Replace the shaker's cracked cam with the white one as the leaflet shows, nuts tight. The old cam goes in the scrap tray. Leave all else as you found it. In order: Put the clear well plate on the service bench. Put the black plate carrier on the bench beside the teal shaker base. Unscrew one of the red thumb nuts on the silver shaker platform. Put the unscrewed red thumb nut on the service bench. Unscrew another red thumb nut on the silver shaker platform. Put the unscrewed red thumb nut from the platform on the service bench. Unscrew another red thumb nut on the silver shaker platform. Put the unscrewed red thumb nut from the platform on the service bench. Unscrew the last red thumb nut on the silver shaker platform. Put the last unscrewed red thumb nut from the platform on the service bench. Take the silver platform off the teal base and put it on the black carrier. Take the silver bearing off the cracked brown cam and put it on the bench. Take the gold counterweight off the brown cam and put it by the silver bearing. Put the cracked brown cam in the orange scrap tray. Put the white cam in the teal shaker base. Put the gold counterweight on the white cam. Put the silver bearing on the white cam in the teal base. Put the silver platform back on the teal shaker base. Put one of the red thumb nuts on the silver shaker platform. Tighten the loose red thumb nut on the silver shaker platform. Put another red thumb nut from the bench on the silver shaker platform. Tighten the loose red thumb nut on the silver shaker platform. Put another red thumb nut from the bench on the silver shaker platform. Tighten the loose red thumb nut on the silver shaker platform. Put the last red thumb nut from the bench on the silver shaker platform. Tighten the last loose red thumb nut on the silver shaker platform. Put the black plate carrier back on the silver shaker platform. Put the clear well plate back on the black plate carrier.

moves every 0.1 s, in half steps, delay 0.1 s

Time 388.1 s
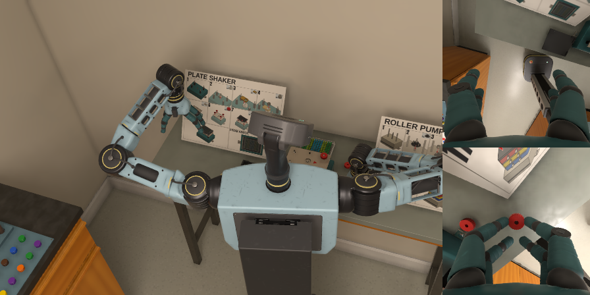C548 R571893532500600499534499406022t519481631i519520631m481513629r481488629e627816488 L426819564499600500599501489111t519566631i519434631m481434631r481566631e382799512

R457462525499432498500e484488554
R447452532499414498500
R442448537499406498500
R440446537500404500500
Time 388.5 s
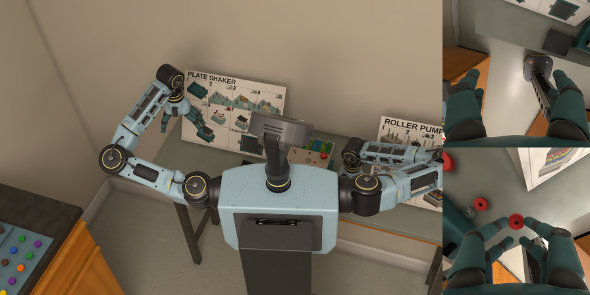C548 R564887537501600499569498428022t519481631i519520631m481513629r481488629e624814498 L426819564499600500599501489111t519566631i519434631m481434631r481566631e382799512

R439446536502402499500
R441446535502402499500
R441446535502402499500
R442448537500404500500e458472560
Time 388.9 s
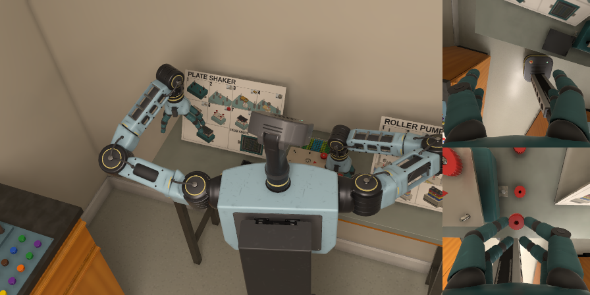C548 R555879543502600500595498470022t519481631i519519631m481513629r481488629e620812507 L426819564499600500599501489111t519566631i519434631m481434631r481566631e382799512

R443454534500406500500
R451470528502420499500
R463488520503438501500
R479504512503462501500
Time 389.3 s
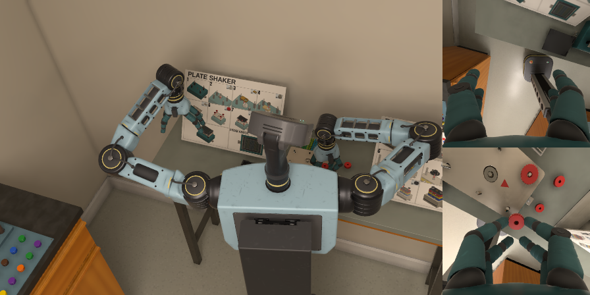C548 R546871549503600501597497525022t519481631i519519631m481513629r481488629e613808516 L426819564499600500599501489111t519566631i519434631m481434631r481566631e382799512

R491512504
R500512500500494500500
hold
R501502497
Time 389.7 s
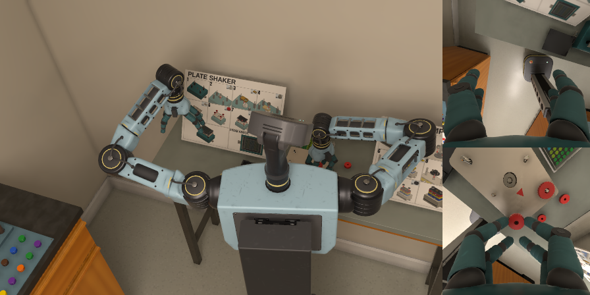C548 R543873551502600502591497541022t519481631i519519631m481513629r481488629e610809519 L426819564499600500599501489111t519566631i519434631m481434631r481566631e382799512

hold
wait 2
R502500499
R504502498499500503500
R504504498497500504500
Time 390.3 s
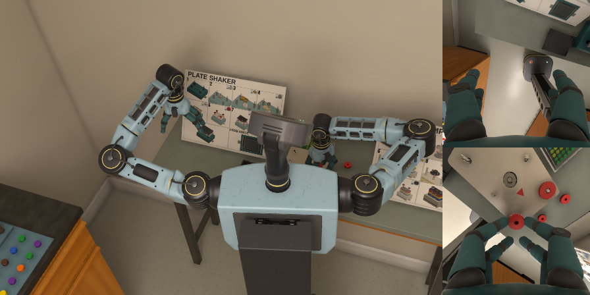C548 R543873551502600502591497541022t519481631i519519631m481513629r481488629e610809519 L426819564499600500599501489111t519566631i519434631m481434631r481566631e382799512

R504506498
R504508498496500502500
R502508499
R502506499
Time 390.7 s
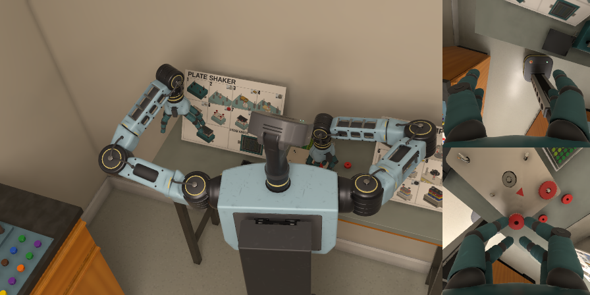C548 R544874551501600500591499540022t519481631i519519631m481513629r481488629e611809518 L426819564499600500599501489111t519566631i519434631m481434631r481566631e382799512

R502504499
hold
R501502497
hold
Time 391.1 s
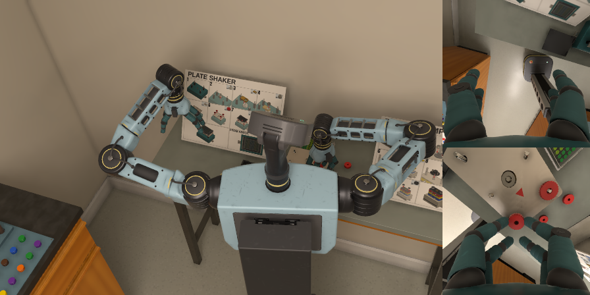C548 R544875551501600500591500541022t519481631i519519631m481513629r481488629e610810518 L426819564499600500599501489111t519566631i519434631m481434631r481566631e382799512

R501500497
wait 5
R503500496
hold
hold
Rt500505498i500494499
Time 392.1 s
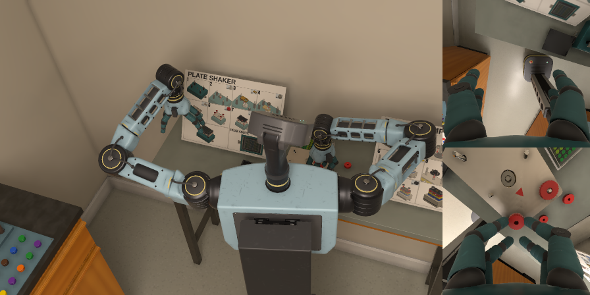C548 R544875551501600500591500540022t519481631i519519631m481513629r481488629e611810518 L426819564499600500599501489111t519566631i519434631m481434631r481566631e382799512

hold
hold
R501502497
R501506497
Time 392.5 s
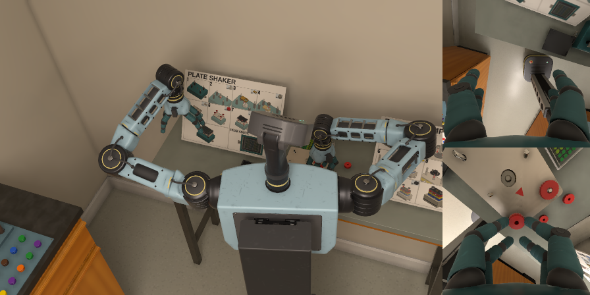C548 R544875551501600500591500541022t519482630i519520631m481513629r481488629e611810518 L426819564499600500599501489111t519566631i519434631m481434631r481566631e382799512

R501510497
R504510498
hold
hold
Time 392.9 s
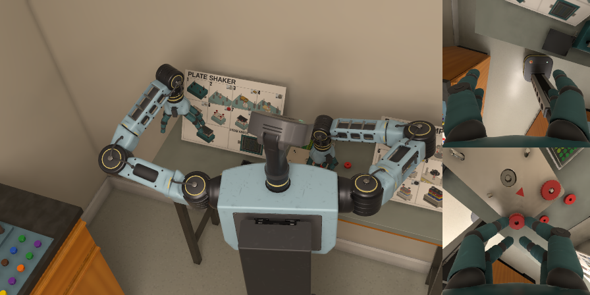C548 R544876551501600500591500541022t519482630i519520631m481513629r481488629e610810518 L426819564499600500599501489111t519566631i519434631m481434631r481566631e382799512

hold
R503500496t500504499i500495498
Rt500502500i500499500
Rt500499500i500502500m500501500r500499500
Rt500497500i500504500m500504500r500496500
Rt500495499i500506500m500506500r500494500
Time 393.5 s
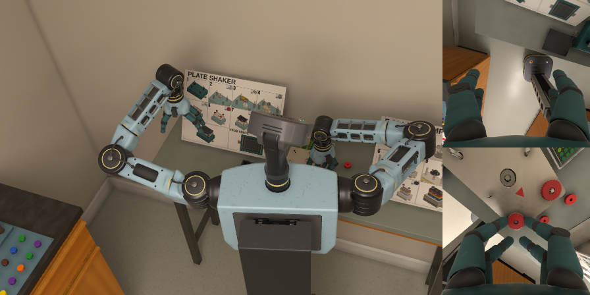C548 R544877551501600500591500541024t519480631i519520631m481513629r481488629e610811518 L426819564499600500599501489111t519566631i519434631m481434631r481566631e382799512

Rt500492500i500507500m500511501r500488501
Rt500495500i500505500m500510501r500489501
Rm500508502
Rm500505501r500495501
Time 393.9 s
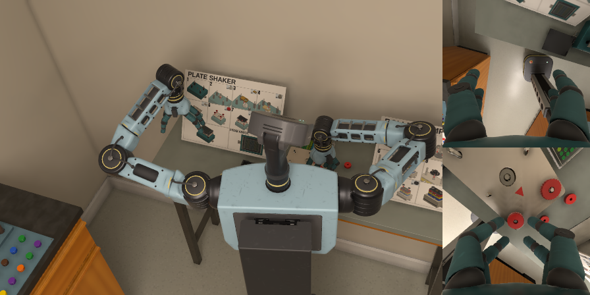C548 R544877551501600500591500540038t519473631i519527631m481523630r481477630e611811518 L426819564499600500599501489111t519566631i519434631m481434631r481566631e382799512

hold
hold
R497500504500494500500t500501500i500497499m500498500r500502500
R494500512500486500500t500504499i500492498m500493499r500507499
R492500520500468500500t500501500i500497500m500498500r500502500
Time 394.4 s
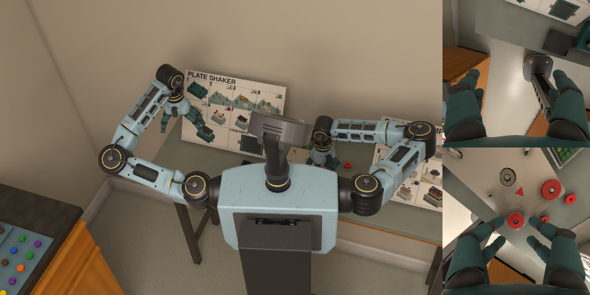C548 R544877551501600500591500541038t519473631i519527631m481526631r481474631e610811518 L426819564499600500599501489111t519566631i519434631m481434631r481566631e382799512

R491500522500450500500t500504500i500493499m500494499r500506499
R493500517501420502500t500500501i500499500m500499500r500501500
R495500509501392502500t500504500i500495499m500494499r500506499
R498500501503374501500t500501500i500502501m500502501r500498501
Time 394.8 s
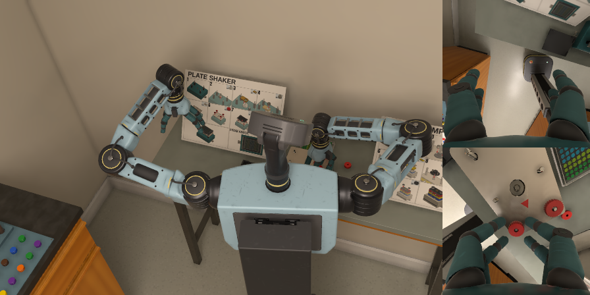C548 R542877555501600499577500563028t519477631i519521630m481521630r481479630e608811521 L426819564499600500599501489111t519566631i519434631m481434631r481566631e382799512

R499500498502364499500e497492504
R501500497500362500500t500499500
R501500497500360500500
R502498499500362500500
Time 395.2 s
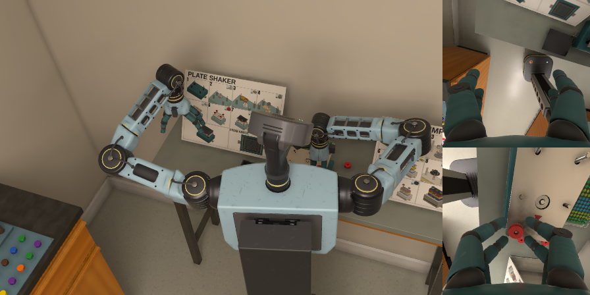C548 R542877556501600501512499599029t519478631i519522631m481522631r481478631e608810521 L426819564499600500599501489111t519566631i519434631m481434631r481566631e382799512

R501498497500366500500
R501498497500386500500e497488504
R501500497500412500500
R501500497500446500500
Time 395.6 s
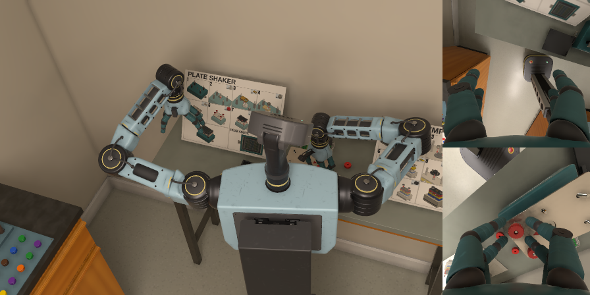C548 R541877557500600501439500579030t519477631i519522631m481522631r481477631e607809521 L426819564499600500599501489111t519566631i519434631m481434631r481566631e382799512

hold
hold
hold
hold
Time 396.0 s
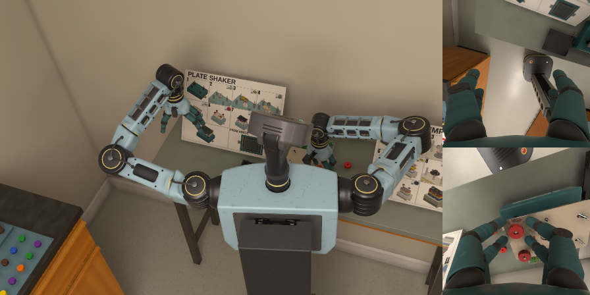C548 R541877556500600501422500562030t519477631i519522631m481522631r481477631e607808521 L426819564499600500599501489111t519566631i519434631m481434631r481566631e382799512

Rt500504500i500495500m500495500r500505500
hold
Rt500504500i500495500m500495500r500505500
Rt500504500i500495500m500495500r500505500
Rt500504500i500495500m500495500r500505500
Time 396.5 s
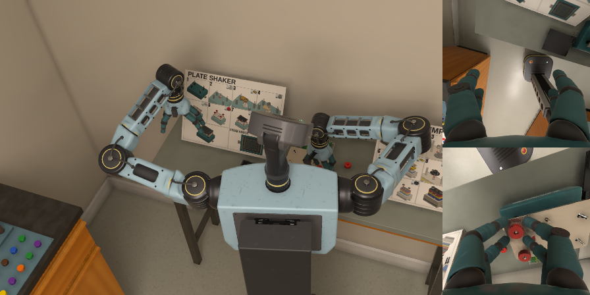C548 R541877556500600501422500562022t519481631i519518631m481518631r481481631e607808521 L426819564499600500599501489111t519566631i519434631m481434631r481566631e382799512

Rt500504500i500495500m500495500r500505500
Rt500504500i500495500m500495500r500505500
Rt500504500i500495500m500495500r500505500
Rt500504500i500495500m500495500r500505500
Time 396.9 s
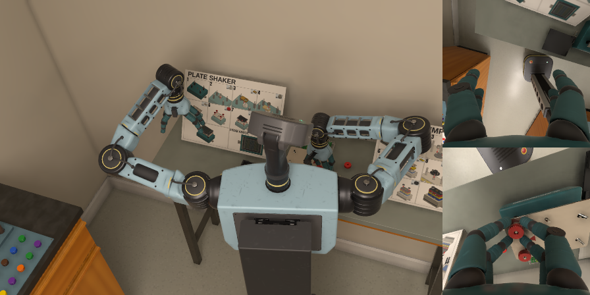C548 R541877556500600501422500562012t519485631i519513631m481513631r481487631e607808521 L426819564499600500599501489111t519566631i519434631m481434631r481566631e382799512

Rt500504500i500495500m500495500r500505500
Rt500504500i500495500m500495500r500505500
Rt500504500i500495500m500495500r500505500
Rt500504501
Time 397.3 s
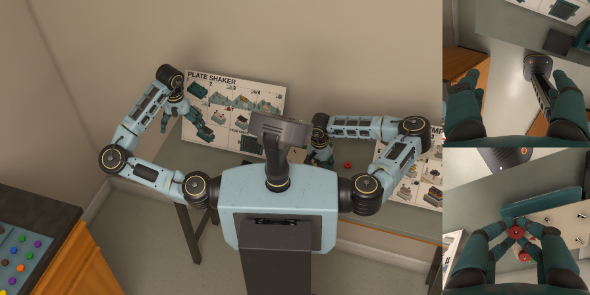C548 R541877556500600501422500562002t519490631i519508631m481508631r481492632e607808521 L426819564499600500599501489111t519566631i519434631m481434631r481566631e382799512

Rt500504500
Rt500515492i500475486m500475486r500525486
Rt500526482i500461469m500461469r500540469
Rt500533473i500454451m500454451r500547451
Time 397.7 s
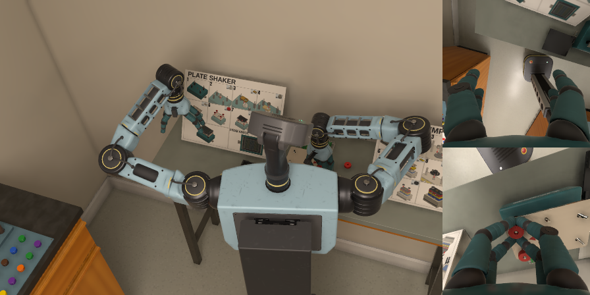C548 R541877557500600501422500562000t519495631i519505632m481505632r481494632e607808521 L426819564499600500599501489111t519566631i519434631m481434631r481566631e382799512

Rt500535470i500452444m500453444r500548444
R501498497500502500500t500530476i500455453m500457455r500544455
R501500497500508500500t499526482i500459463m500461464r500539464
R501500497500518500500t499525483i500460464m500461466r500539466
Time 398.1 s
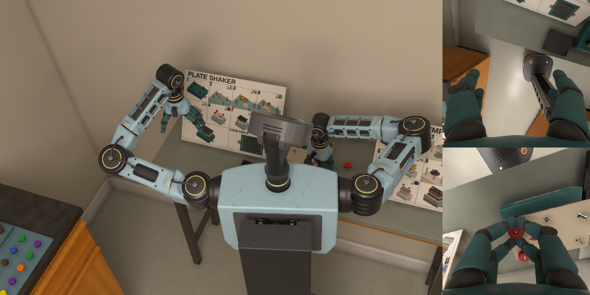C548 R541877557500600500422500563000t519496629i519505632m481503631r481497631e607808521 L426819564499600500599501489111t519566631i519434631m481434631r481566631e382799512

R501502497500540500500
R501502497500564500500
R502502499500596500500
R502502499500620500500t500528479i500456458m500458459r500541460
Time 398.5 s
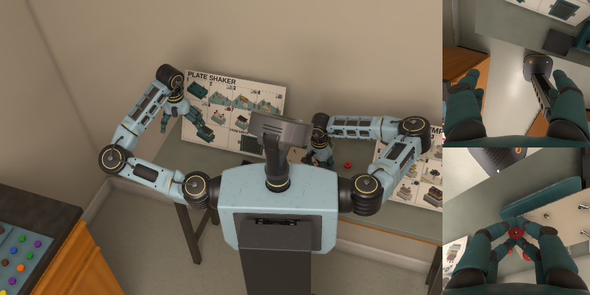C548 R541877557500600500436500576000t519496629i519505632m481503631r481498631e607808521 L426819564499600500599501489111t519566631i519434631m481434631r481566631e382799512

R501502497501636502500t500531476i500454451m500456452r500544453
R501502497500642500500t500533472i500452444m500454445r500546446
R501500497500644500500e500504500
R501500497500644500500
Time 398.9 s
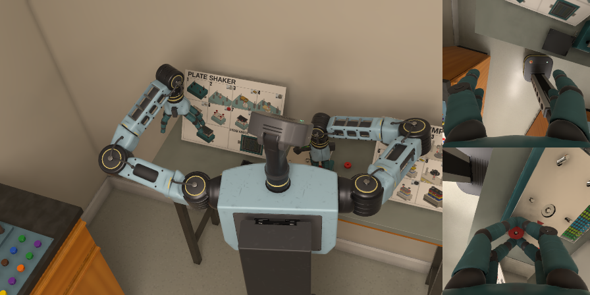C548 R542878556500600500514500599000t519497629i519505632m481504631r481497631e607810521 L426819564499600500599501489111t519566631i519434631m481434631r481566631e382799512

R501500497502644499500
R501500497502644499500
R501502497500644500500
R502502499500644500500
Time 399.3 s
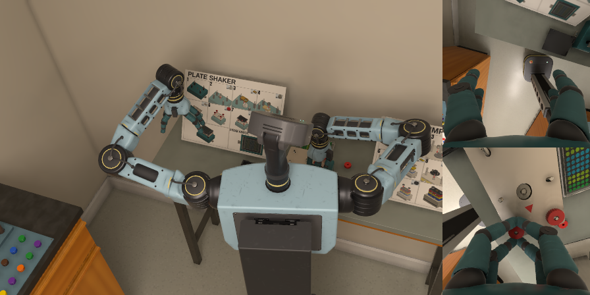C548 R542878555501600500584499555000t519497629i519505632m481505631r481497631e608811521 L426819564499600500599501489111t519566631i519434631m481434631r481566631e382799512

R502500499500644500500e500504500
R501500497502644499500
R501500497502644499500r500544447
R501500497500644500500
